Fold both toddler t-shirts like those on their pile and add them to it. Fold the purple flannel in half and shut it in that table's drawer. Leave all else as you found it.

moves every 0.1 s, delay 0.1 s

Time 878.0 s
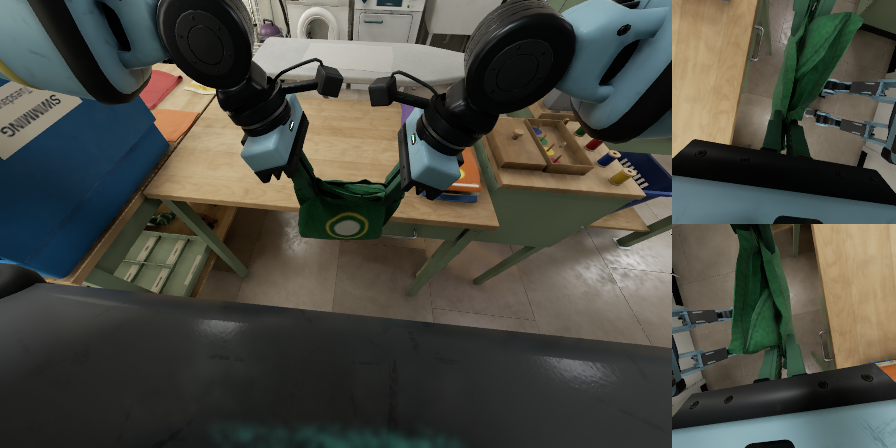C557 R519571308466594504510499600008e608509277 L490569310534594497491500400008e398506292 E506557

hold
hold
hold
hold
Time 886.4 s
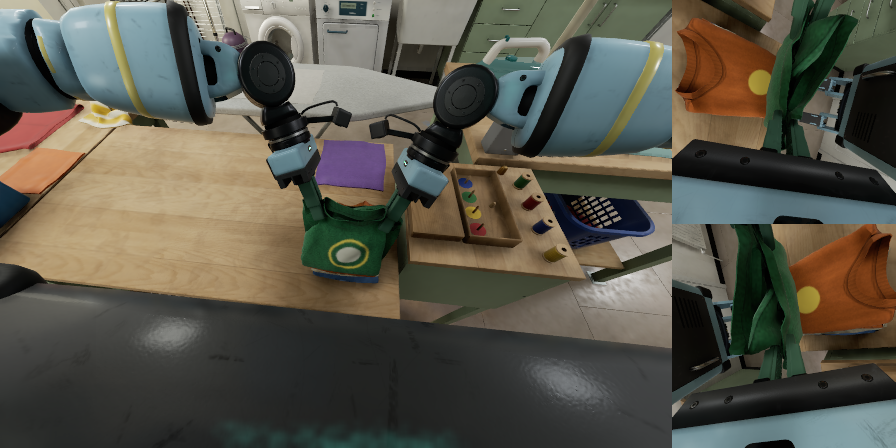C557 R521585303462585462508543590008e606525283 L492582307530584456492456411008e405521301 E506557

R502508513494500500500e490506507 L501509514494500501500
R501509513494500501500 L501510514495500500500
R500509513495500501500 L501510514495500500500
R501510512495500500500 L501510514494500501500
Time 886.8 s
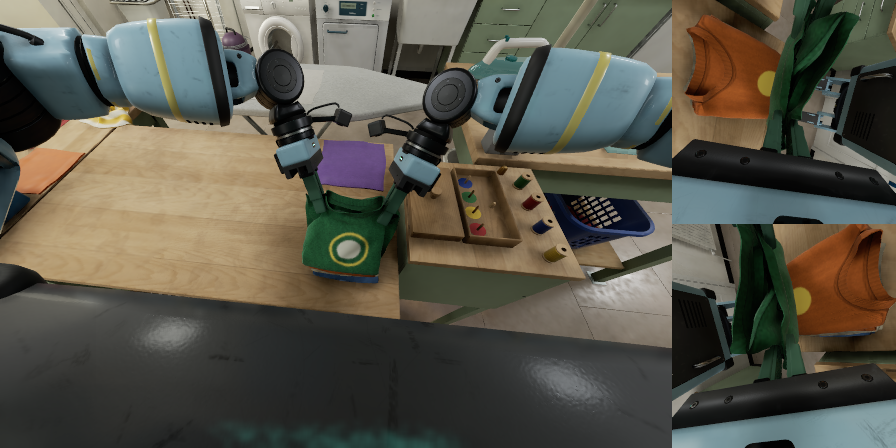C557 R521589309462581455508551585008e602529287 L493587313530581449492449415008e410525304 E506557

R501509512495500500500 L502511513494500501500
R502509512494500501500 L502512512495499500500
R502510512494500501500 L502512512495500500500
R502511511495500500500 L501512512495500501500
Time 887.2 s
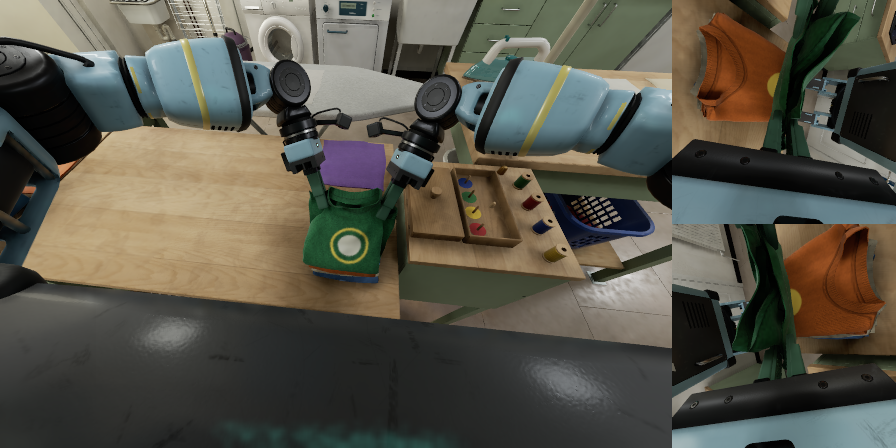C557 R522593314461576448507558581008e597534289 L493591319529576442493442419008e416532306 E506557

R501511510495500500500 L501512511495500501500
R501511509495500500500 L501512510495500501500
R501512509495500501500 L501513510495500500500
R501513508495500501500 L501514509495500500500e516511502
